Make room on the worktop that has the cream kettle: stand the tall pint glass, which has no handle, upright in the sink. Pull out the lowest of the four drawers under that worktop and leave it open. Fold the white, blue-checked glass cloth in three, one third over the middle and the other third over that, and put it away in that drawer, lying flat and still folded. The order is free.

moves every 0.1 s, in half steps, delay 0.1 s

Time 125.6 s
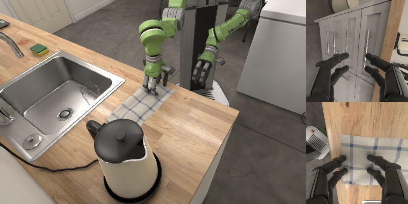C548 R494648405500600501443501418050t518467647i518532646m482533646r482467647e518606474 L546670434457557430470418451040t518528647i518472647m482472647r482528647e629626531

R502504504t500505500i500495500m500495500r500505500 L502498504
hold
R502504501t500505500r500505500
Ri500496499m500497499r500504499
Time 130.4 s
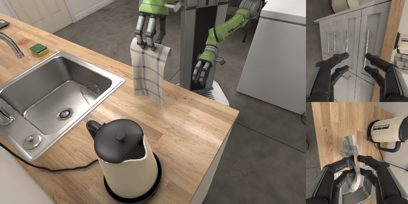C548 R495586388480590462458457420000t518491644i518507643m482510644r482492643e521581468 L546670434457557430470418451040t518528647i518472647m482472647r482528647e629627531

R572494503500462500500e521496516 Le498496499
R576496503498462499500e521504511
R577500502498464499500e521504508
R575498500500464500500
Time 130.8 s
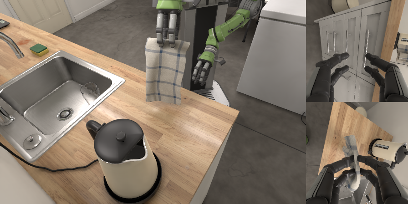C548 R511586388491590458481457412000t519491644i518507643m482509644r482492643e525581471 L546670434457557430470418451040t518528647i518472647m482472647r482528647e629626531

R574500502500462500500
R576500503500462500500
R575500505500462500500
R578502504501462498500
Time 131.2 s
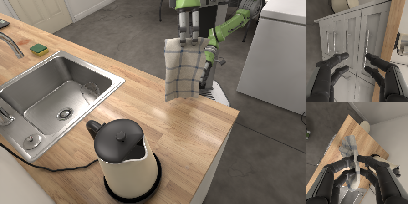C548 R526586388502590457506457410000t519491644i518507643m482509644r482492643e529581472 L546670434457557430470418451040t518528647i518472647m482472647r482528647e629626531

R579504505501462498500
R582504505500464500500r500530482
R586506507500464500500
R587506508498462499500
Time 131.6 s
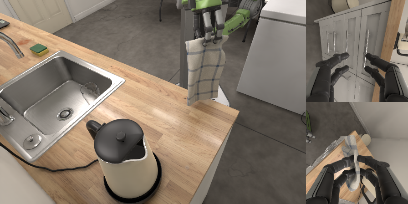C548 R544587389513590460529457414000t519491644i518507643m482509644r482492644e534581472 L546670434457557430470418451040t518528647i518472647m482472647r482528647e629626531

R587508508498462499500
R585508509500462500500
R585508509501462498500e524492496 Le500502500
R585508509501464498500
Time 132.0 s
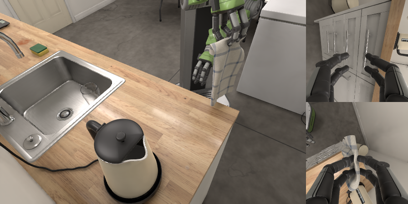C548 R562589391524591465552457426000t519491644i518507643m482509644r482492644e539582471 L546670434457557430470418451040t518528647i518472647m482472647r482528647e629626531

R586508507498464499500
R583506508498464499500
R576506508500466500500
R557504508500476500500
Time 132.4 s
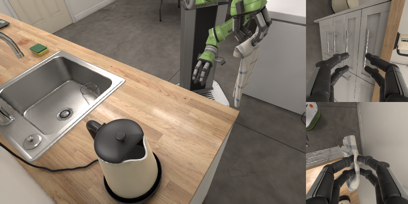C548 R579591392532591472569458441000t519491644i518506643m482509644r482492644e544580469 L546670434457557430470418451040t518528647i518472647m482472647r482528647e629626531

R535502505498484499500
R514500504
hold
R501498503
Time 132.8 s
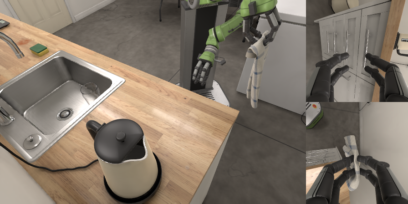C548 R584592392534590474573457446000t519491644i518506643m482509644r482492644e546580469 L546670434457557430470418451040t518528647i518472647m482472647r482528647e629626531

hold
hold
hold
hold
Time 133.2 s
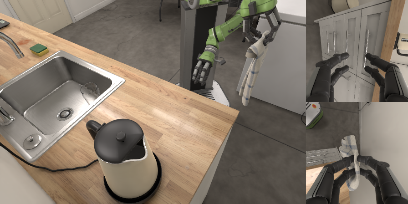C548 R584592392534590474572457446000t519491644i518506643m482509644r482492644e546581469 L546670434457557430470418451040t518528647i518472647m482472647r482528647e629626531

hold
hold
hold
hold
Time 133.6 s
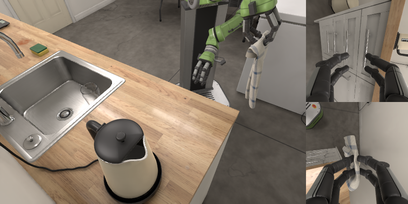C548 R584592392534590474572457446000t519491644i518506643m482509644r482492644e546581469 L546670434457557430470418451040t518528647i518472647m482472647r482528647e629626531

hold
hold
hold
hold
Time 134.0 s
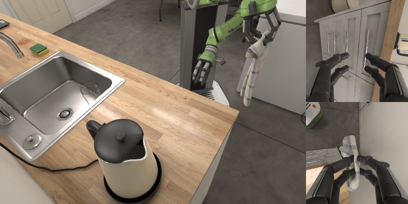C548 R584592392534590474572457446000t519491644i518506643m482509644r482492644e546581469 L546670434457557430470418451040t518528647i518472647m482472647r482528647e629626531

hold
hold
hold
hold
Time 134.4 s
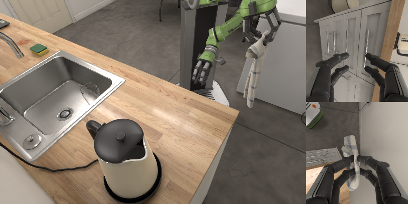C548 R584592392534590474572457446000t519491644i518506643m482509644r482492644e546581469 L546670434457557430470418451040t518528647i518472647m482472647r482528647e629626531

hold
R501504503 L499504502
R501512503e499512497 L499514502e498514499
R501524503e499524497 L501524503e500528500
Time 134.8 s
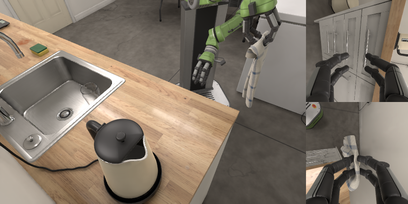C548 R584593392534590474572457446000t519491644i518506643m482509644r482492644e546582469 L546671434457557430470418451040t518528647i518472647m482472647r482528647e629627531

R501534503e499536497 L502534501e500540500
R501542503e499544497 L500542500e500542500
R501552503e498550499 L500552500e498544499
R499552502e498548499 L501550503e498544499
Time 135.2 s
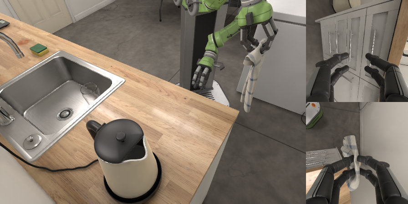C548 R584602392534590474572457446000t519491644i518506643m482509644r482492644e546591469 L546680434457557430470418451040t518528647i518472647m482472647r482528647e629636530

R501546503e499544497 L501546503e500544500
R501540503e499542497 L501540503e500544500
R501540503e499542497 L499540502e500544500
R501542503e499544497 L499542502e498544499
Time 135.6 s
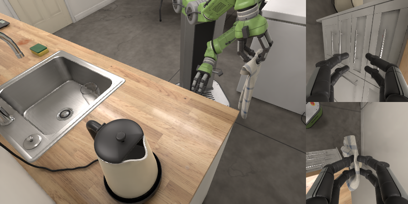C548 R584612392534590474572457446000t519491644i518506643m482509644r482492644e546600469 L546690435457557430470418451040t518528647i518472647m482472647r482528647e629645531

R501542503e499544497 L499544502e498544499
R501544503e499544497 L502544501e500544500
R501544503e499542497 L502544501e500544500
R501542503e499542497 L501542503e500544500
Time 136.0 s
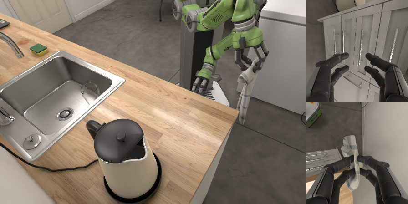C548 R584622392534590474572457446000t519491644i518506643m482509644r482492644e546610469 L546699434457557430470418451040t518528647i518472647m482472647r482528647e629654531

R501542503e499542497 L501542503e500544500
R501540503e499542497 L499542502e500544500
R501542503e499542497 L500542500e498544499
R499542502e499542497 L500542500e500544500
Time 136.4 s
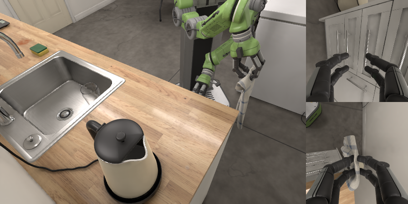C548 R584631393534590474572457446000t519491644i518506643m482509644r482492644e546619469 L546709434457557430470418451040t518528647i518472647m482472647r482528647e629664530

R499542502e499544497 L502542501e500544500
R501540503e500542496 L501540503e500544500
R501538503e500540496 L501538503e500544500
R501534503e500536496 L499534502e500544500
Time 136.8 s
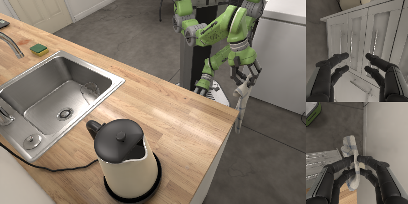C548 R584640392534590474572457446000t519491644i518506643m482509644r482492644e546628469 L546717435457557430470418451040t518528647i518472647m482472647r482528647e629673531

R501526503e500528496 L499526502e500538500
R501514503e500516496 L499514502e500522500
hold
hold
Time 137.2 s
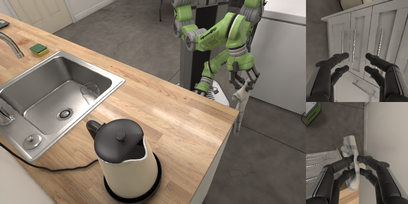C548 R584643392534590474572457446000t519491644i518506643m482509644r482492644e546632469 L546721434457557430470418451040t518528647i518472647m482472647r482528647e629678531

L502502501
hold
hold
R502502501
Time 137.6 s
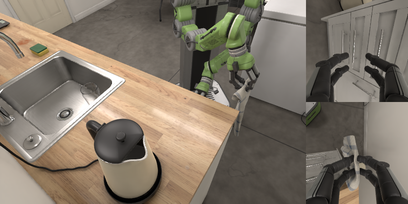C548 R584643393534590474572457446000t519491644i518506643m482509644r482492644e546632469 L546721434457557430470418451040t518528647i518472647m482472647r482528647e629678531

R502508501e499508497 L501508503e500508500
R501518503e499518497 L501520503e500520500
R501530503e499530497 L499532502e500534500
R499540502e499540497 L500538500e498540499
